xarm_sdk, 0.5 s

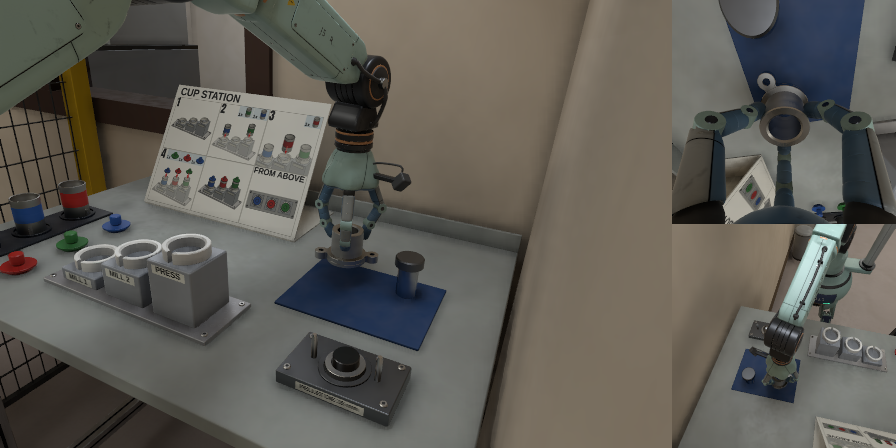R 593 -175 943, 0 0 -100, -72 70 0, 47, tips 0 -31 146, 28 17 146, -26 15 146. Camera -54 -390 1259, 86 32 -40, 36 -93 5
arm.set_servo_cartesian([592.7, -174.6, 942.8, -179.9, 0.2, -134.1])
arm.set_gripper_position(279)
arm.move_thumb(0.0, -31.2, 146.1)
arm.move_index(28.2, 17.0, 145.9)
arm.move_middle(-25.7, 15.3, 146.2)

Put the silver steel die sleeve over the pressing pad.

arm.set_servo_cartesian([550.7, -190.5, 971.1, -180.2, 0.0, -138.7])
arm.set_gripper_position(189)
arm.move_thumb(0.0, -6.5, 135.6)
arm.move_index(0.2, -2.0, 130.9)
arm.move_middle(3.4, -1.7, 129.6)
